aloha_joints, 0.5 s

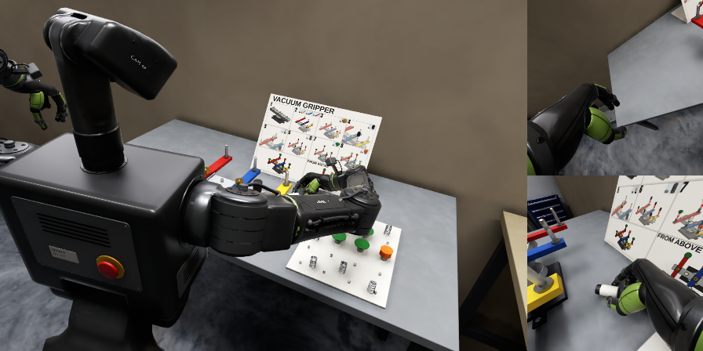R joints 66 44 -77 45 139 -66 -33, 570 -261 10, -33 62 -71, 88 47 0, 9, tips 15 30 124, 16 65 125, 6 44 68, -10 40 60, -21 39 55. L joints 85 104 -52 124 96 -82 23, 328 421 265, 0 0 -100, -100 0 0, 42, tips 15 -19 124, 23 -76 125, 6 -76 125, -10 -40 66, -21 -39 59. Torso joints 407. Base. Camera -358 -343 660, 83 18 -53, 25 -97 6
[1.482, 1.814, -0.905, 2.167, 1.673, -1.436, 0.405, 0.44, 0.015, -0.019, 0.124, 0.023, -0.076, 0.125, 0.006, -0.076, 0.125, -0.010, -0.040, 0.066, -0.021, -0.039, 0.059, 1.158, 0.767, -1.347, 0.793, 2.429, -1.148, -0.571, 0.10, 0.015, 0.030, 0.124, 0.016, 0.065, 0.125, 0.006, 0.044, 0.068, -0.010, 0.040, 0.060, -0.021, 0.039, 0.055, 0.407, 0.000, 0.000, 0.000]

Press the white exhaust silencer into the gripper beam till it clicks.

[1.482, 1.813, -0.905, 2.167, 1.672, -1.436, 0.406, 0.44, 0.015, -0.019, 0.124, 0.023, -0.076, 0.125, 0.006, -0.076, 0.125, -0.010, -0.040, 0.066, -0.022, -0.039, 0.059, 1.217, 0.821, -1.330, 0.888, 2.371, -1.154, -0.563, 0.00, 0.016, 0.040, 0.122, 0.017, 0.055, 0.123, 0.006, 0.044, 0.064, -0.010, 0.041, 0.058, -0.021, 0.041, 0.051, 0.407, 0.000, 0.000, 0.000]
